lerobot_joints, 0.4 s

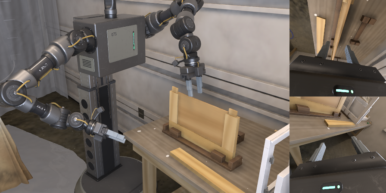R joints 25 73 -96 127 46 -11 1, 412 -307 96, 84 45 -31, 53 -56 63, 84. L joints 119 -6 -122 83 -56 20 -10, 584 -13 264, 21 -4 -98, 18 98 0, 50. Torso joints 731. Camera 1178 -1018 731, -61 69 -39, 75 66 -2
{"right_j1.pos": 25.3, "right_j2.pos": 73.1, "right_j3.pos": -96.1, "right_j4.pos": 126.5, "right_j5.pos": 45.7, "right_j6.pos": -11.5, "right_j7.pos": 0.9, "right_grip.pos": 76, "left_j1.pos": 118.5, "left_j2.pos": -6.0, "left_j3.pos": -122.2, "left_j4.pos": 82.8, "left_j5.pos": -55.8, "left_j6.pos": 20.1, "left_j7.pos": -9.5, "left_grip.pos": 45, "t1.pos": 730.7}

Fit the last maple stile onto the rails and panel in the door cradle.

{"right_j1.pos": 46.0, "right_j2.pos": 61.7, "right_j3.pos": -93.8, "right_j4.pos": 121.6, "right_j5.pos": 16.7, "right_j6.pos": -41.4, "right_j7.pos": -13.1, "right_grip.pos": 76, "left_j1.pos": 118.8, "left_j2.pos": -5.9, "left_j3.pos": -122.1, "left_j4.pos": 82.9, "left_j5.pos": -55.9, "left_j6.pos": 20.4, "left_j7.pos": -9.5, "left_grip.pos": 45, "t1.pos": 730.4}
